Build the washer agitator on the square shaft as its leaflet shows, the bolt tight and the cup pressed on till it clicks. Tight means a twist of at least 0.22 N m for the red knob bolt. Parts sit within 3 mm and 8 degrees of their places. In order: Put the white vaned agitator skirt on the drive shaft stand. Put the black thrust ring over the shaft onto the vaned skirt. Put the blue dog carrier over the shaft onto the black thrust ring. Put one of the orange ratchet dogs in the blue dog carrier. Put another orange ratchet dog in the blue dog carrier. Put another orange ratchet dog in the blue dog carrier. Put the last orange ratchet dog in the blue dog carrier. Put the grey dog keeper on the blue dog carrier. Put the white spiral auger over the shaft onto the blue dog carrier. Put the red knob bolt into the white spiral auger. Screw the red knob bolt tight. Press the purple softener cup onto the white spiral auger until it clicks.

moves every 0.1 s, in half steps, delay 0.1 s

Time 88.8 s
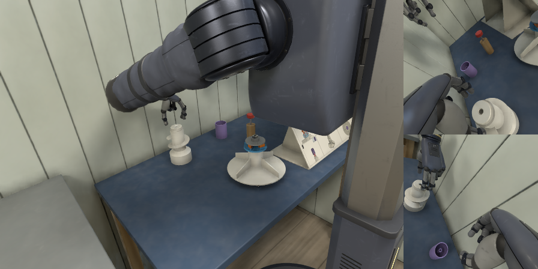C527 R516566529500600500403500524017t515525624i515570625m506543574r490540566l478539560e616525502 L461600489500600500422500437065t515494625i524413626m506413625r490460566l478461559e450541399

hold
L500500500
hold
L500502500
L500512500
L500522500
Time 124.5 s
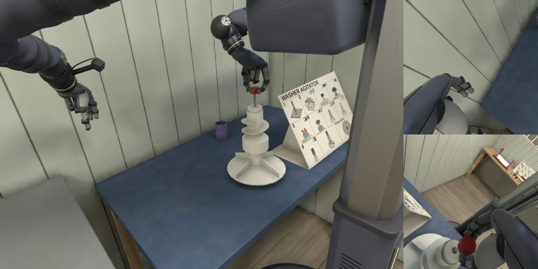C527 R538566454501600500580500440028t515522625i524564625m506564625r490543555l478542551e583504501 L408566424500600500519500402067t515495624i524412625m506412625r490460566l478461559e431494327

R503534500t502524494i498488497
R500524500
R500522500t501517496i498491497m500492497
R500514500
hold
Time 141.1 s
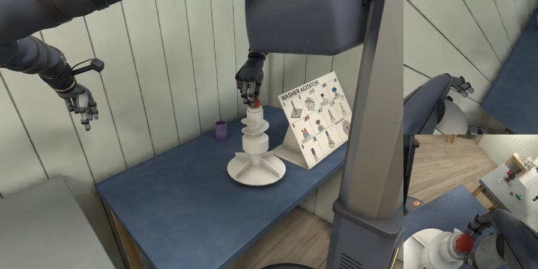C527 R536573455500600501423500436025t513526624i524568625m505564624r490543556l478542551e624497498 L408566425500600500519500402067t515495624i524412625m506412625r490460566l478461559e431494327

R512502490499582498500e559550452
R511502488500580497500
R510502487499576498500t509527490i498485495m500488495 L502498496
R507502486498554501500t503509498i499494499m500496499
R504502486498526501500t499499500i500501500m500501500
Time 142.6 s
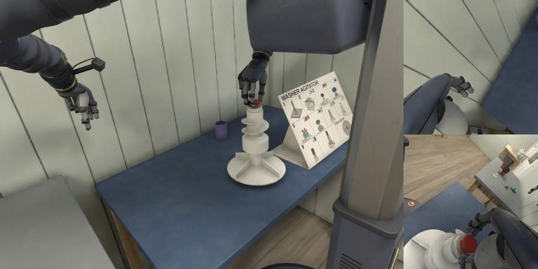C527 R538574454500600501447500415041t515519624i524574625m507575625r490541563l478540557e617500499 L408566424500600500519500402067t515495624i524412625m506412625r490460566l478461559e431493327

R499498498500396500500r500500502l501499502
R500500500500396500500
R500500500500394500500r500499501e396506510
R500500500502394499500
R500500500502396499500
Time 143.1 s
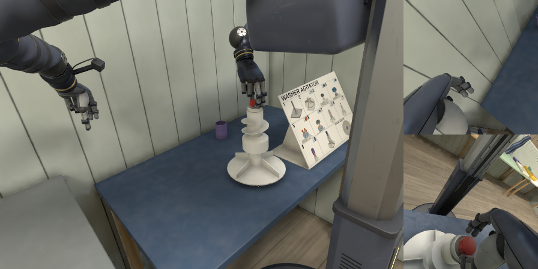C527 R538574454499600499539500408041t515519624i524574625m506575626r490540566l479539559e592503502 L408566424500600500519500402067t515495624i524412625m506412625r490460566l478461559e431494327

R500500500502396499500e401490495
R498500501502394499500
R500500500503394497500e412482489
R502500499503396500500
R500498500503396500500e429478484
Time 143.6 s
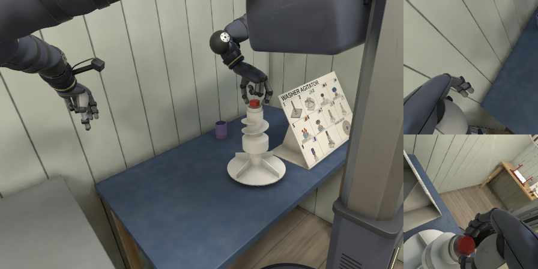C527 R538574454500600499598500479041t515519624i524574625m506575626r490540566l479539559e569500499 L408566424500600500519500402067t515495624i524412625m506412625r490460566l478461559e431493327

R500500500502396499500t500502500i500498500m500497499e425462483
R500500500502396499500t500504500i500495500m500494499e430456483
R500500500500400500500m500495500
R500498500500432500500t500504500i500495500m500496500
R501498502500472500500t500503500i500495500m500496500
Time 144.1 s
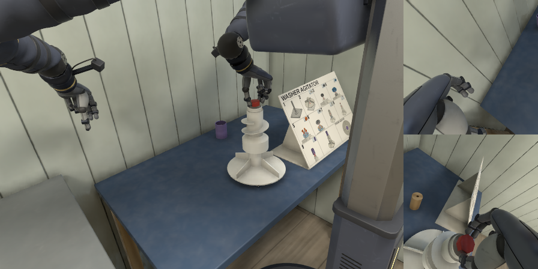C527 R538574454500600500573500568033t515522624i524570625m506569625r490540566l479539559e555491495 L408566424500600500519500402067t515495624i524412625m506412625r490460566l478461559e431494327

Rt500503500i501500500m500495500
Rt500499500i500501500
Rm500495500
Rt501511498i499493499m500496498
Rt502524494i498487497m499491496r500500497l500500498
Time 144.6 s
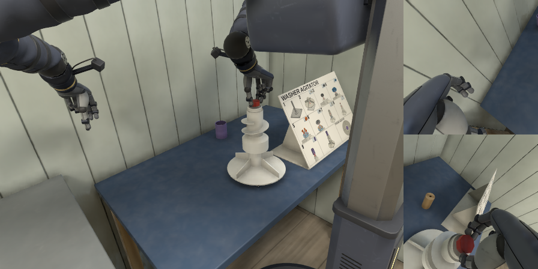C527 R538573454500600500572500570030t515522624i524569625m507565626r490540566l479539559e555491495 L408566424500600500519500402067t515495624i524412625m506412625r490460566l478461559e431494327

R502502499t502521495i499489497m499492496l501500497
Rt502521494i499490497r500500497
Rt503524493i499488497m500490496r500500497l501501497
Rt503526492i498486496m500489496r500500497
Rt503529490i498484495m500487495l500500498
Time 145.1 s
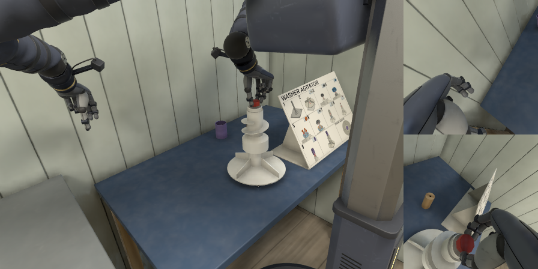C527 R538574454500600500572500570027t515525624i524567625m506565625r490540561l479540555e555491495 L408566424500600500519500402067t515495624i524412625m506412625r490460566l478461559e431494327

R501502502500516500500t504535487i497482494m499485494r500500497l500500498
R501502502500556500500t504536486i497481494m499484493l500500498
R501502502500590500500r500501497l500501498
R501502502500604500500m500485493l500501498
R504502502500606500500e554516517
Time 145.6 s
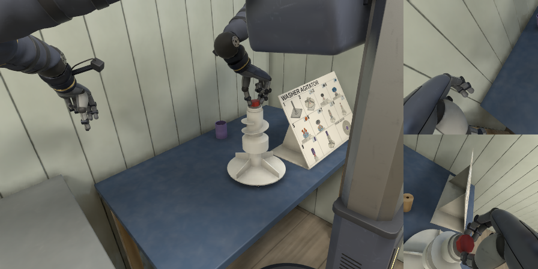C527 R538574454500600500598500522026t513525624i524566625m505564625r490540557l479540552e562495498 L408566424500600500519500402067t515495624i524412625m506412625r490460566l478461559e431494327

R504502502500606500500
R504502502500606500500t508536485r500501499l500501499
R506502500500608500500
R507502502500608500500e590506516
R507502502500606500500r499502499
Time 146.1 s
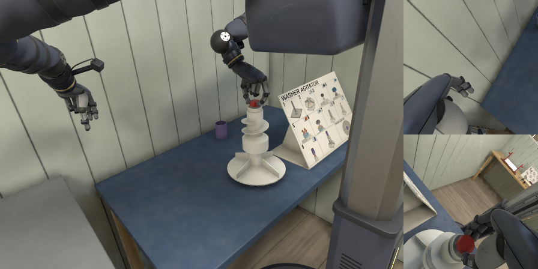C527 R537574454500600500573500432026t511525624i524566625m505564624r490541556l478542551e581498502 L408566424500600500519500402067t515495624i524412625m506412625r490460566l478461559e431494327

R507502502500606500500
R508502501500608500500e608500500
R510502502500608500500t511536485
R511502501500606500500e603490488
R510502499500604500500e598486485
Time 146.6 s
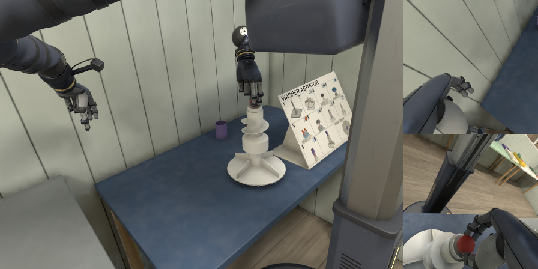C527 R537574454500600501485501401025t510525623i524566625m505565625r490543556l478542551e607498502 L408566424500600500519500402067t515495624i524412625m506412625r490460566l478461559e431493327

R510502499500600500500e587486481
R512502498500594500500e580490479
R512502495498588501500e573512469
R510502494497584500500t512535486i497480493e572538458
R510502494499582498500e560548454
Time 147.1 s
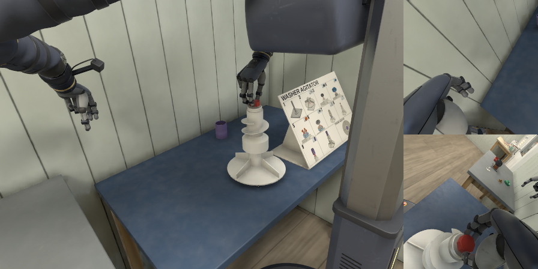C527 R537574455499600500416500445025t511526623i524567625m505565625r490543556l478542551e627499496 L408566424500600500519500402067t515495624i524412625m506412625r490460566l478461559e431494327

R510502494500580497500e544544460
R509502492502578499500t511531489i496482493m500485493
R509502492500560500500t505515497i498491498m500493498
R508502491498536501500t499499500i500499500m500501500
R506502492499508498500t499498500i501500500m500502500
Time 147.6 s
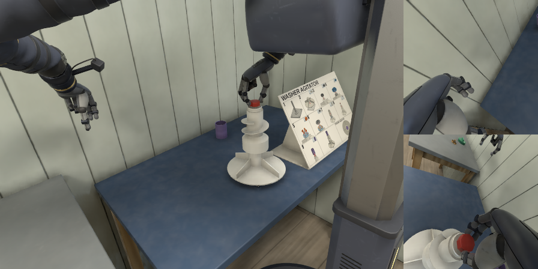C527 R537574455499600500400499499027t512526624i524569626m504566625r490543556l478542551e634508488 L408566424500600500519500402067t515495624i524412625m506412625r490460566l478461559e431493327

R505502493499486498500t500496500i500501500m500502500
R503504495500460497500t500495500i500502500m500502500
R505502496502436499500t501493500i500506499m501505499r500499502l500499501
R503500500500424500500t502495500i499506499m502505499r500498506l501498506
R501498502498420501500t503498500i499503499m502504499r500499505l500499504e456454540
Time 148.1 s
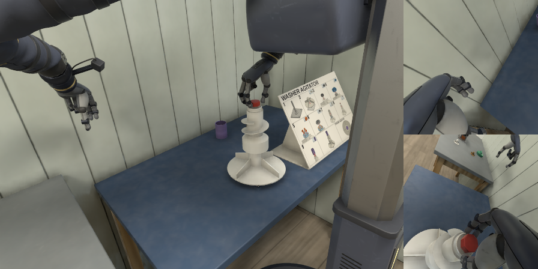C527 R538574454501600501408501460041t512519624i525575625m505575625r490542558l478541552e630503492 L408566424500600500519500402067t515495624i524412625m506412625r490460566l478461559e431493327

R498498501498416501500t502500501i499500500m502502500r500499503l500499503e437452546
R497498503500414500500m501499500r500498504l501498503
R496498501500406500500l501498503
R499498498499400498500i500499500
R500498500499394498500r500500502l500500501e405508521
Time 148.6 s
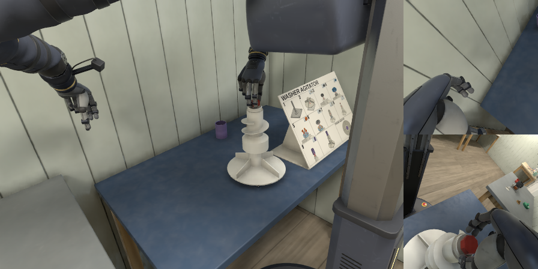C527 R538574454500600501467500405041t514519625i524575625m507575625r490539564l479538558e613498501 L408566424500600500519500402067t515495624i524412625m506412625r490460566l478461559e431493327

R500500500500392500500l500501501
R497500500500390500500
R497500500502388499500t501500500r500501501e388502504
R499498498502388499500l501500501
R500498500502390499500
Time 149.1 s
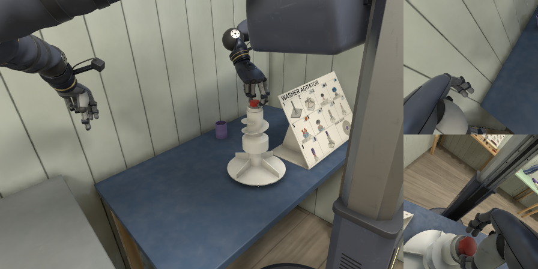C527 R538574454499600500563500422041t515519625i524574625m507575625r490540566l479539559e586499503 L408566424500600500519500402067t515495624i524412625m506412625r490460566l478461559e431494327

R500500500502390499500e402490486
R500500500502388499500
R498498501502388499500t499502499
R498498501503390500500i500496500m500496500
R500498500503390500500t500501500e435482479
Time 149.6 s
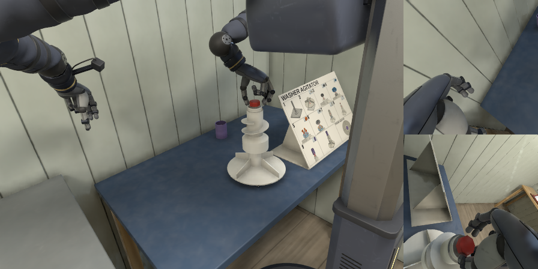C527 R538574454500600499599500512040t515519624i524574625m507574625r490540566l479539560e564496498 L408566424500600500519500402067t515495624i524412625m506412625r490460566l478461559e431493327

R499500498503400500500i500496500m500496500
R497500500501438502500t500499500i500496500m500496500
R500498500500478500500i500496500m500496500
Ri500501500m500496500
Ri500501500m500496500
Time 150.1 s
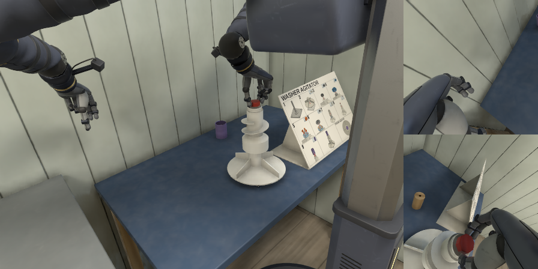C527 R538574454500600499583500556035t515519624i524569625m507567625r490540566l479539560e557493496 L408566424500600500519500402067t515495624i524412625m506412625r490460566l478461559e431494327

Rm500496500
Rm500496500
Rt500503500i500499500m499500500
Rt501513498i499494499m499495498r500500498l500501499
Rt502526494i498488497m499489495r500500497l500500497
Rt503531490i498485495m500486493
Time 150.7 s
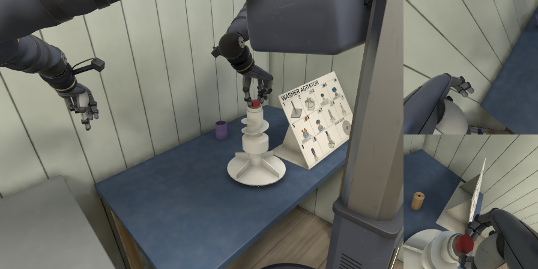C527 R538574454500600500583500556029t515523624i524568625m506564625r490540565l479539559e557494496 L408566424500600500519500402067t515495624i524412625m506412625r490460566l478461559e431494327

R500500500500516500500t502524493i499488496m500490495r500500497l501500497
R501500502500554500500t503525492i499486496m500487495r500500497l501501497
R501500502500586500500t503526492m499486495
R501502502500598500500t504528491i498485496m499485494r500500497l500500498e550516515
R501502502500600500500t505532488i497484495m499484493l500500498
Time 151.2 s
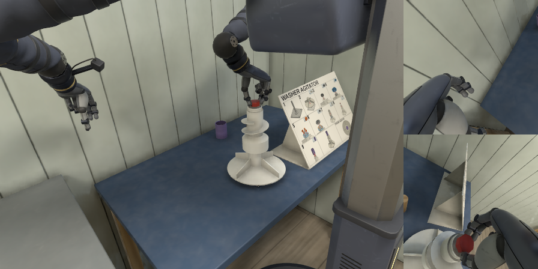C527 R538574453500600500599500516026t513524624i524566625m506564625r490540561l479540554e564497498 L408566424500600500519500402067t515495624i524412625m506412625r490460566l478461559e431493327

R503502503500602500500t507536486i497483494m499483492r500501497l500500498
R503502503500602500500l500501498e575510517
R505502503500600500500r500501498
R505502503500600500500
R507502502500602500500e594500509
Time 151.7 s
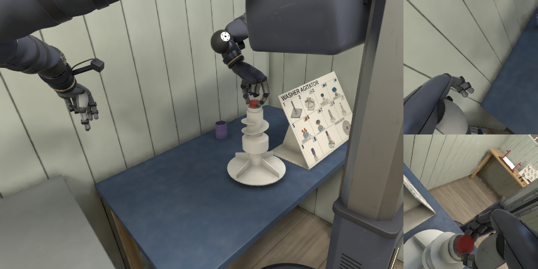C527 R537574454500600500572500431026t511524624i524566625m505564625r490541557l479540552e584499502 L408566424500600500519500402067t515495624i524412625m506412625r490460566l478461559e431493327

R507502502500602500500t510536486r500501499l500501499
R508502501500602500500
R510502502500600500500
R511502501500600500500t511536486r499501499e597488488
R511502501500600500500e592484485
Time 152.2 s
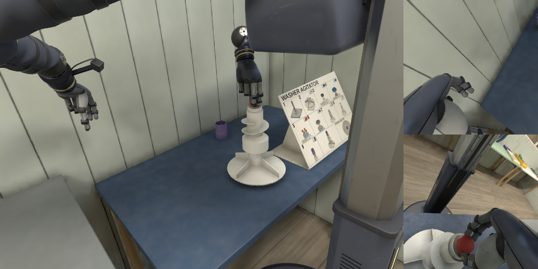C527 R537574454500600501488501401026t511525624i523566625m505564625r490542556l478541551e608498502 L408566424500600500519500402067t515495624i524412625m506412625r490460566l478461559e431494327

R513504500499596498500e581488481
R513502497497592500500e577500474
R512502495497586500500e577522464
R512502492500582500500e573544453
R512502492502580499500t511535486i498482494m500482492r500501500e562552450
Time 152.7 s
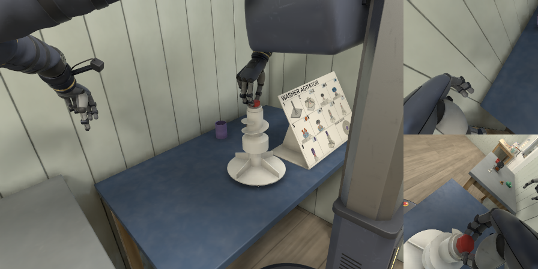C527 R537574455500600500418500443026t512525624i524567625m505564625r490542556l478542551e628501494 L408566424500600500519500402067t515495624i524412625m506412625r490460566l478461559e431493327

R513504491499580498500e546548453
R511504491499574498500t509526492i498486496m500486494e529542463
R509502489499552498500t503509498i499495499m500495498r500499500
R509502489500526500500t499499500i499500500m500501500r500499500
R507502489500500500500t499497500i500501500m500502500
